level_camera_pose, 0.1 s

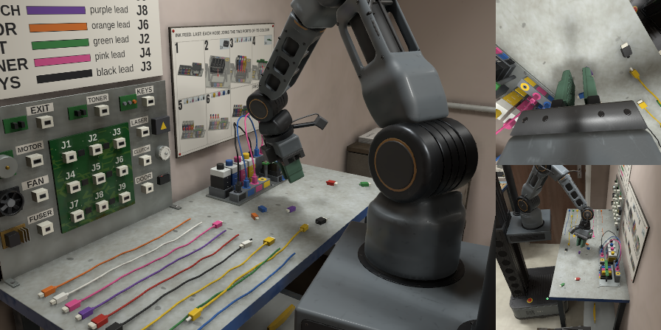R 104 363 1029, 33 93 13, 35 1 -94, 17. Base. Camera 1301, 0 32 95, 100 0 0
R526591507533593513535501406017 B500500500

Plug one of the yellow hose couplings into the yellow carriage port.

R528593493548580535559500419017
